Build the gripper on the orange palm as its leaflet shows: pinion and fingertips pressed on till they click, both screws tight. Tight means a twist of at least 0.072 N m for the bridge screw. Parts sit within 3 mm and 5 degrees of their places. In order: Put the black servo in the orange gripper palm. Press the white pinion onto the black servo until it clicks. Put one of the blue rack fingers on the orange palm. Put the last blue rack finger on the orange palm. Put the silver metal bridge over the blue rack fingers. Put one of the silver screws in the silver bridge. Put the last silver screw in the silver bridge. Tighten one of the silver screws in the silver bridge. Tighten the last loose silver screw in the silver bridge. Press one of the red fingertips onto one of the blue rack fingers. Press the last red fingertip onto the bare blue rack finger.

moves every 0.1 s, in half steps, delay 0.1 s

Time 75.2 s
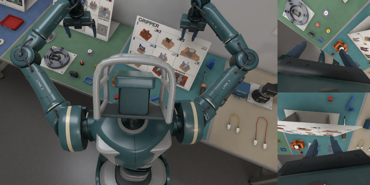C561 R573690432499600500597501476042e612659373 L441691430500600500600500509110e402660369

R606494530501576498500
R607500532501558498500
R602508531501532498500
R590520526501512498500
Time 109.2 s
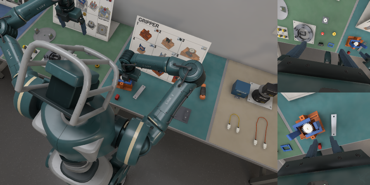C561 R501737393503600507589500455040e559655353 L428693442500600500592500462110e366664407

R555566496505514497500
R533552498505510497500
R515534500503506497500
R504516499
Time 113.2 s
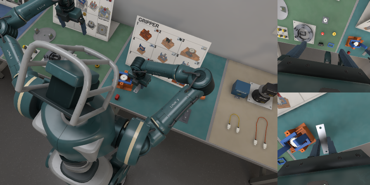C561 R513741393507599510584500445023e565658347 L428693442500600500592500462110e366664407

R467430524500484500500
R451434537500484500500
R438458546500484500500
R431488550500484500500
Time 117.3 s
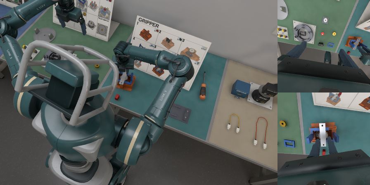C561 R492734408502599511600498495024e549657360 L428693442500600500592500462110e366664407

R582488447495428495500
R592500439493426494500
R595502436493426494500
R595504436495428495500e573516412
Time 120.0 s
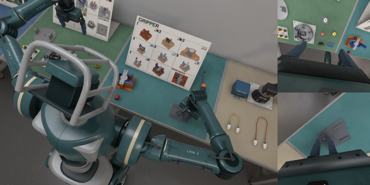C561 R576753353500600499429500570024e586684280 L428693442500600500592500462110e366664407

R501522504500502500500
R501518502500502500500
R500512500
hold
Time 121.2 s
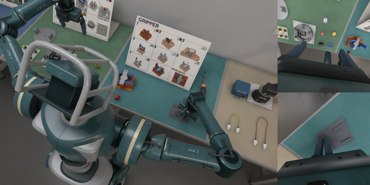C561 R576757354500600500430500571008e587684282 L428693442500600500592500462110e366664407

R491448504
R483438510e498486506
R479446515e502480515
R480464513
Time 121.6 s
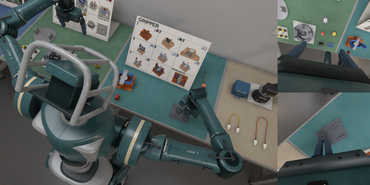C561 R574747355500600500430500571008e587683281 L428693442500600500592500462110e366664407

R485484509
R495494503
hold
hold
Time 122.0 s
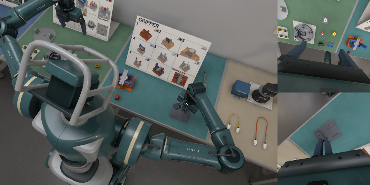C561 R571742357500600500430500571008e587681284 L428693442500600500592500462110e366663407

hold
R488500507500494500500
R471500515500484500500
R445498527500472500500
R426496538500462500500
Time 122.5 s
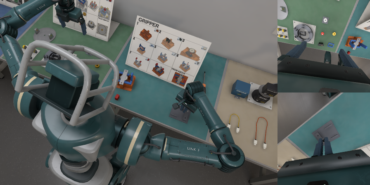C561 R569742358500600500426500568008e587680286 L428693442500600500592500462110e366663407

R412496545500454500500e503468583
R407498546499450502500e497466592
R405496547499450502500e488470600
R405496547499450502500e481476603
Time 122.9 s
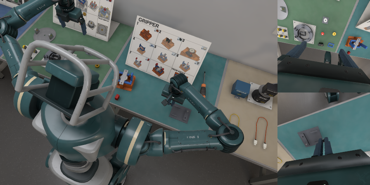C561 R551742367501600500409501541008e588674303 L428693442500600500592500462110e366664407

R405496547501450502500e471478604
R404496549501448502500
R404496549502448501500
R405498547500450500500
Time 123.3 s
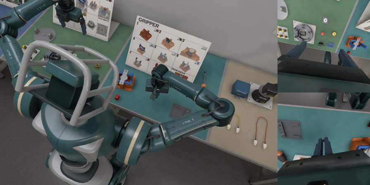C561 R531741377500600500400500504008e582669326 L428693442500600500592500462110e366664407

R405498547499450502500
R405496547499450502500e435494589
R404496549502450501500e431494583
R405496547502450501500e426498576
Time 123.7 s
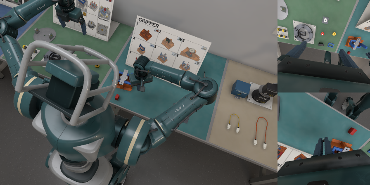C561 R511740387500600499405500468008e570668346 L428693442500600500592500462110e366664407

R412500543499454502500
R424502538499460502500
R447504528502472501500
R469506517502482501500
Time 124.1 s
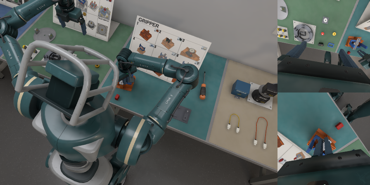C561 R492740397500600499421500438008e555669361 L428694442500600500592500462110e366664407

R486504507
R495502503
hold
hold
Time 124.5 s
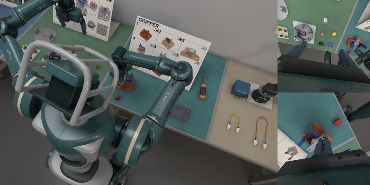C561 R488741399500600500427500432008e552670363 L428693442500600500592500462110e366664407

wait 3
R500504500
R500508500
R501512498500498500500
R501512498
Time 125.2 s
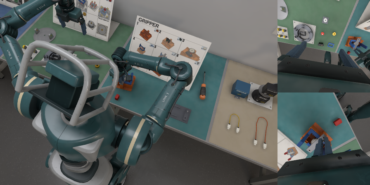C561 R488742399500600500427500432008e552670363 L428693442500600500592500462110e366664407

R500512500
R500510500
R502510501
R502508501
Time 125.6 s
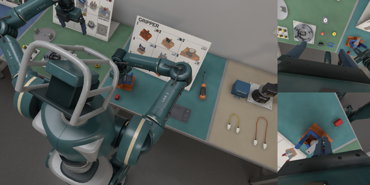C561 R488744399500600500427500431008e552672364 L428693442500600500592500462110e366664407

R502506501
R500504500
hold
R500502500
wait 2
R500502500501548498500
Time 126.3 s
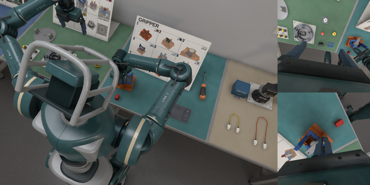C561 R488746399500600500427500431008e552673364 L428693442500600500592500462110e366664407

R500502500501596498500e491484502
R500502500501618498500
R500502500500620500500
R500502500500618500500
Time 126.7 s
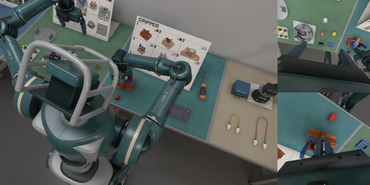C561 R488746399501600500402501480008e551670364 L428693442500600500592500462110e366664407

R500502500500618500500
R498502499501620498500e492480500
R498502499501618498500
R498502499502618499500
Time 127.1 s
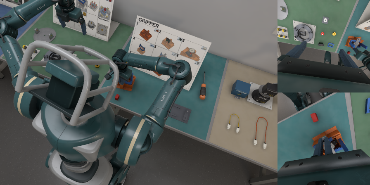C561 R488746399501600499422501562008e550668364 L428693442500600500592500462110e366664407

R498502499502618501500
R498502499502618501500e494484498
R498502499500620500500
R498502499500620500500e488478499
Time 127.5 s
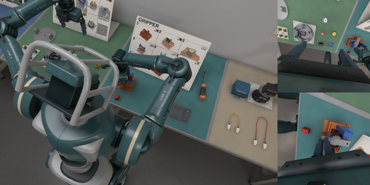C561 R488746399501600500496500600008e548664364 L428693442500600500592500462110e366664407

R498502499501618498500
R498502499502618499500
R498502499502618499500
R500502500502618501500e484474498
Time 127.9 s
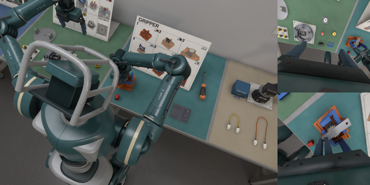C561 R488746399501600500574500567008e546660363 L428693442500600500592500462110e366664407

R500502500500620500500
R500502500501618498500
R500502500501618498500
R500502500501620498500e474470497
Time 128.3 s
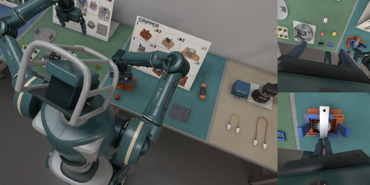C561 R488746399500600500599500487008e542655363 L428693442500600500592500462110e366664407

R500502500501618498500
R500502500501618498500
R500502500501618498500
R501502498501618498500
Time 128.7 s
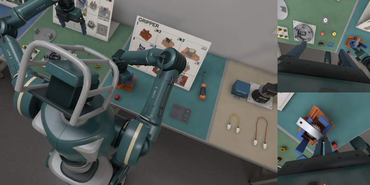C561 R488746399500600500554500416008e537648362 L428693442500600500592500462110e366663407

R501502498501612498514e458468493
R501502498500570500507
R499500502500526500500
hold
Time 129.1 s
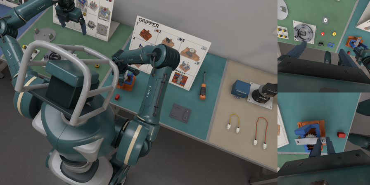C561 R488746399500600500483500402016e530643361 L428693442500600500592500462110e366664407

R500500500
hold
hold
hold
R500488500
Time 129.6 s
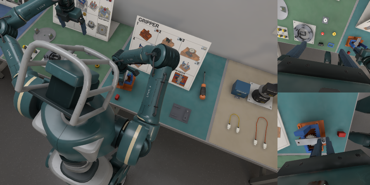C561 R488746399500600500482500402015e530643361 L428693442500600500592500462110e366664407

R505476497500496500500
R520470489500484500500
R537472477500468500509
R560484462500448500500
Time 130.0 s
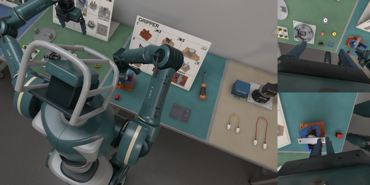C561 R490741397500600500490500401015e533641359 L428693442500600500592500462110e366664407

R579500450500432500500
R589510443499426502500e608526450
R590514441499424502500e627554440
R592516441500420500500e630574429
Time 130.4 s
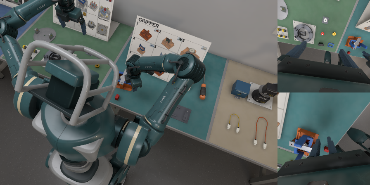C561 R507741386500600500538500408024e550641349 L428693442500600500592500462110e366664407

R591516443500420500500e617582417
R593516446500422500500e604584403
R598516451500422500500e584574394
R601514462498420499500e562570396
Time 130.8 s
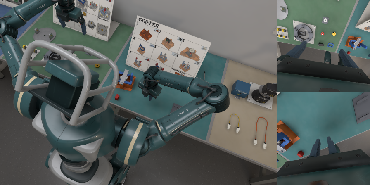C561 R527744374499600501583501444024e576658331 L428693442500600500592500462110e366664407

R605514470499420498500e545562400
R606516476500422500500e531556405
R606516480500420500500e521548410
R608514483498420499500e512534424
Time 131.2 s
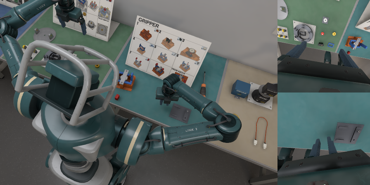C561 R549748368499600500600501498024e587671309 L428693442500600500592500462110e366664407

R608514483498420499500e505522435
R602514483500424500500e502524445
R593512483500430500500e501528457
R572510486501446498500
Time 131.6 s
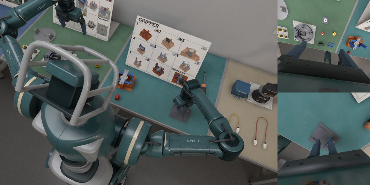C561 R571750364499600500585501552024e588678294 L428693442500600500592500462110e366664407

R546508491501464498500
R521502497500482500500
R506500500
hold
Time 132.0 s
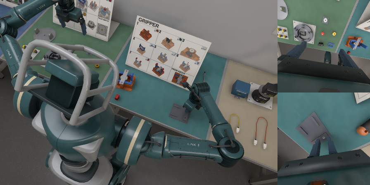C561 R580752363499600500571501570024e588681290 L428694442500600500592500462110e366663407

hold
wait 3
R499508502
R499514502
R500522500
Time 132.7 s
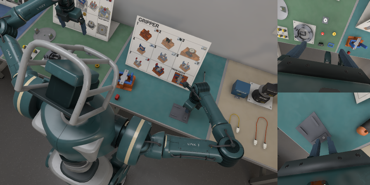C561 R580752363500600500571500570024e588681290 L428693442500600500592500462110e366663407

R498524499501500498500
R498520499
R500512500
hold
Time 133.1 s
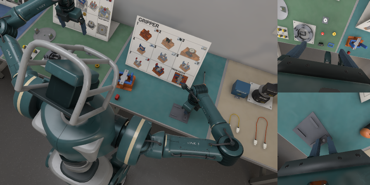C561 R580757363500600500572500570024e588681291 L428693442500600500592500462110e366663407

hold
R500500500500500500476
hold
hold
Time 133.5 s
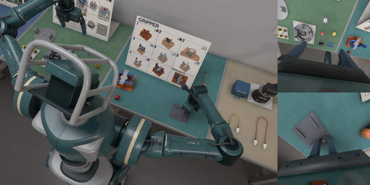C561 R580757363500600500572500570020e588681291 L428693442500600500592500462110e366663407

hold
R499496502
R499484502
R498468501
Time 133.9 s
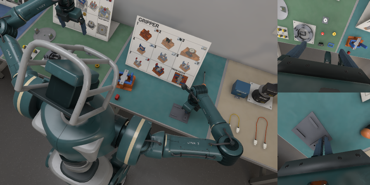C561 R580757363500600500572500570008e588681291 L428693442500600500592500462110e366663407

R491448504
R483436508
R479444511
R478464513
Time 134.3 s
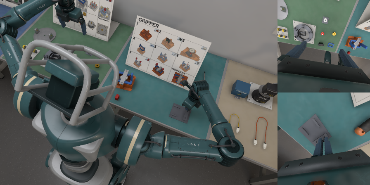C561 R578747364500600500571500570008e588680290 L428693442500600500592500462110e366663407

R485484509
hold
hold
hold
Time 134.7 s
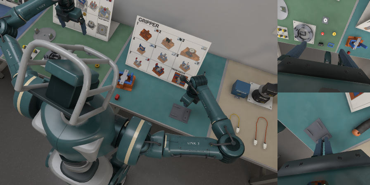C561 R575742366500600500571500570008e588678292 L428693442500600500592500462110e366663407

R489500510500488500500e499488510
R475500523500472500500
R457498538500452500500
R439498552499434502500
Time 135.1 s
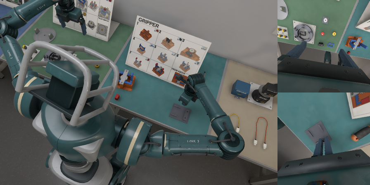C561 R571742369501600500561500579008e588677295 L428693442500600500592500462110e366664407

R428498562499424502500
R425498565499420502500
R425496567501418502500
R425496567502418501500e475484588
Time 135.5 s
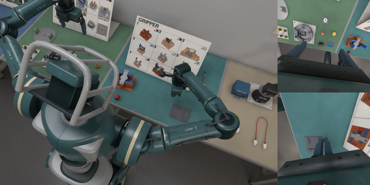C561 R556742382500600499509501600008e587673312 L428693442500600500592500462110e366664407

R427498566502420501500e469484587
R425498565500418500500
R425498567499418502500
R425498565499418502500
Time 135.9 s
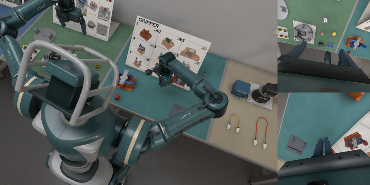C561 R540741396500600500451500587008e580671331 L428693442500600500592500462110e366664407

R425496565502418501500
R423496565502416501500
R421496558502418501500
R417498549502418501500e438504564
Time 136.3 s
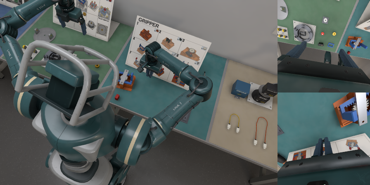C561 R524740410500600500410500544008e569672348 L428693442500600500592500462110e366664407

R410498536500418500500e438502556
R408498528500420500500e440504548
R408500521499422502500
R419500516501432502500
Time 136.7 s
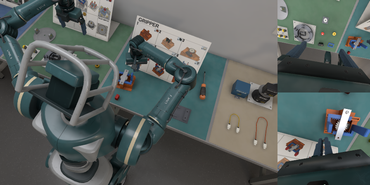C561 R505740417500600500401500485008e556673361 L428693442500600500592500462110e366664407

R441504511502450501500
R465506507500470500500
R485504502500486500500
R496502501
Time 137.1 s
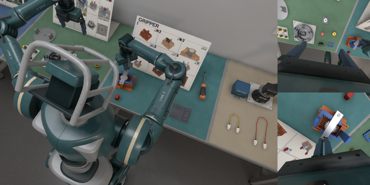C561 R494741419500600500411500455008e547675367 L428693442500600500592500462110e366664407

hold
hold
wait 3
R501504498
R501508498
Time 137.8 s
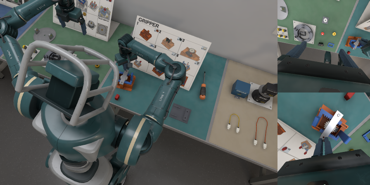C561 R494741419500600500411500454008e547675367 L428693442500600500592500462110e366664407

R502512499
R502512499
R500512500
R498510499
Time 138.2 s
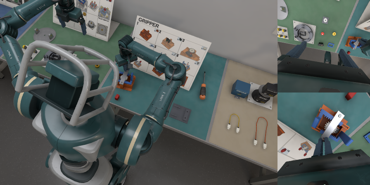C561 R494743419500600500411500454008e547676367 L428693442500600500592500462110e366664407

R496510499
R496508499
R498506499
R499504502
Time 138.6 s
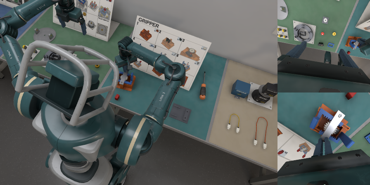C561 R493745419500600500411500454008e547678367 L428693442500600500592500462110e366664407

R500502500
hold
hold
R500502500500548500500
R500502500500598500500
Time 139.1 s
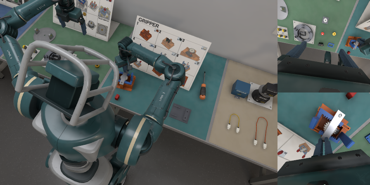C561 R493745419500600500411500454008e547678367 L428693442500600500592500462110e366664407

R500502500500618500500e496486501
R500502500500618500500
R500502500500618500500
R500502500500618500500
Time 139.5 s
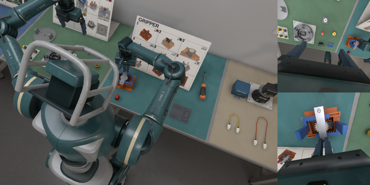C561 R493745419500600500404500529008e546676367 L428693442500600500592500462110e366664407

R500502500500618500500
R500502500500618500500e494484500
R500502500500618500500
R500502500500618500500
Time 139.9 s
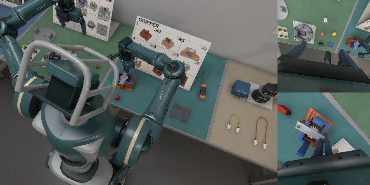C561 R493745419499600500460499592008e545673367 L428694442500600500592500462110e366664407

R500502500500618500500
R500502500500618500500
R500502500500618500500
R500502500500620500500e489480501
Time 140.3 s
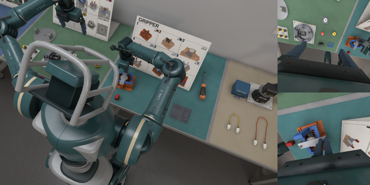C561 R493745419499600501544500590008e545671367 L428693442500600500592500462110e366664407

R500502500500618500500
R500502500500618500500
R500502500500618500500
R500502500500618500500
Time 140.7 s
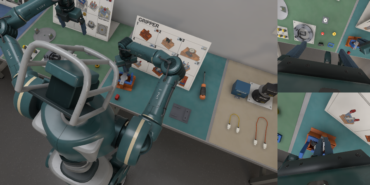C561 R493745419499600501597500524008e543667367 L428693442500600500592500462110e366664407

R500502500500618500500e485478500
R500502500500620500500
R500502500500618500500
R500502500500618500500
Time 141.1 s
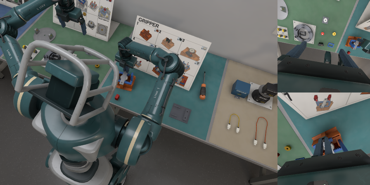C561 R493745419500600501581501442008e540662367 L428693442500600500592500462110e366663407

R500502500500618500500
R500502500500618500500e478476498
R500502500500618500500
R501502498500612500514
